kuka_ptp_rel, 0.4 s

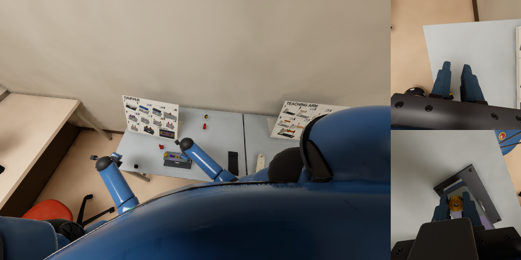R joints -30 -3 95 0 -92 165, 370 -49 91, 0 0 -100, -71 71 0, 25. L joints 25 -5 99 0 -66 -155, 468 397 127, 43 20 -88, 72 -66 20, 21. Torso joints 839. Base. Head -16 60. Camera 94 -18 948, 48 -13 -87, -27 -96 0

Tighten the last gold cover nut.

R: GRIP(39.5)
